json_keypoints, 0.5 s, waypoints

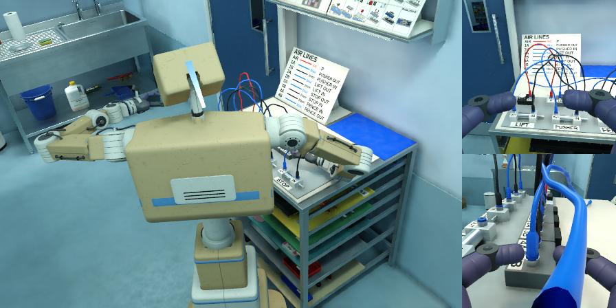R 453 -347 81, 79 61 -6, 61 -79 0, 24, tips 0 -21 131, 0 20 131. L 479 202 378, 64 -76 -9, -77 -64 0, 40, tips 0 29 130, 0 -28 131. Base. Camera -1069 -177 1157, 81 7 -58, 1 -99 -10
{"right": {"points": [358.3, -419.6, 87.9, 439.6, -328.9, 81.1, 466.8, -364.1, 80.9], "thumb": [0.0, -21.0, 130.5], "index": [0.0, 20.1, 130.6]}, "left": {"points": [401.7, 293.3, 388.2, 455.8, 182.5, 378.0, 501.6, 221.1, 377.9], "thumb": [0.0, 28.7, 130.2], "index": [0.0, -27.8, 130.7]}, "base": [0.0, 0.0, 0.000]}

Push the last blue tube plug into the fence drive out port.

{"right": {"points": [407.2, -504.4, 103.6, 488.3, -413.3, 97.0, 515.9, -449.0, 96.8], "index": [0.0, 20.2, 130.5]}, "left": {"points": [402.2, 293.0, 388.1, 456.2, 182.2, 377.8, 502.1, 220.8, 377.7], "thumb": [0.0, 28.7, 131.0], "index": [0.0, -27.9, 130.6]}}
